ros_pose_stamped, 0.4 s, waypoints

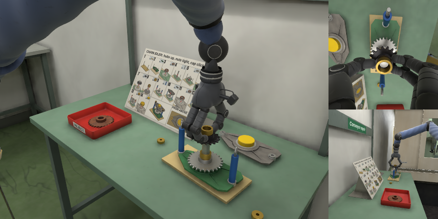R 230 -794 135, 0 0 -100, -73 68 0, 35, tips 0 -29 158, 15 28 160, -15 27 159. Base. Camera -477 -731 562, 90 8 -44, 9 -100 0
pose: {position: {x: 0.2305, y: -0.7940, z: 0.1350}, orientation: {x: 0.400, y: -0.916, z: -0.001, w: 0.000}}
gripper: {position: 0.0346}
thumb: {thumb_x: 0.0000, thumb_y: -0.0294, thumb_z: 0.1580}
index: {index_x: 0.0152, index_y: 0.0281, index_z: 0.1596}
middle: {middle_x: -0.0152, middle_y: 0.0274, middle_z: 0.1594}
base: {forward: 0.0000, left: 0.0000, turn_left: 0.000}

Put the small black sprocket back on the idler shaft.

pose: {position: {x: 0.2295, y: -0.7940, z: 0.0944}, orientation: {x: 0.400, y: -0.916, z: -0.001, w: 0.000}}
gripper: {position: 0.0198}
thumb: {thumb_x: 0.0000, thumb_y: -0.0208, thumb_z: 0.1545}
index: {index_x: 0.0152, index_y: 0.0202, index_z: 0.1568}
middle: {middle_x: -0.0152, middle_y: 0.0206, middle_z: 0.1568}
